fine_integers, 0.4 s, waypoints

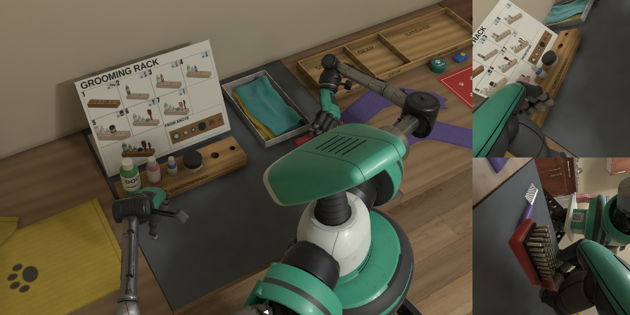R 265 -460 57, 28 60 -75, -81 57 16, 15, tips 16 33 124, 21 64 125, 4 61 125, -12 58 121, -28 60 109. L 467 99 163, 0 0 -100, -34 94 0, 75, tips 15 -2 124, 21 -92 126, 4 -92 126, -13 -92 122, -28 -94 107. Base. Camera -15 642 1272, 29 -57 -77, -88 -48 3
26521,-45972,5673,-10936,22623,6051,1467,1555,3294,12373,2137,6384,12514,392,6139,12536,-1205,5776,12143,-2777,5985,10880,46691,9922,16263,-5435,30919,-3,7529,1517,-171,12443,2131,-9200,12569,395,-9199,12551,-1290,-9247,12188,-2776,-9401,10746,0,0,0

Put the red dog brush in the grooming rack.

29632,-42103,12884,-7548,27053,6446,41,1749,5651,11461,2015,4891,12013,461,5303,12192,-1207,5828,12145,-2771,5980,10882,46671,9921,16276,-5432,30916,-4,7537,1523,-182,12447,2127,-9217,12567,399,-9217,12553,-1287,-9264,12187,-2767,-9415,10755,3,3,0
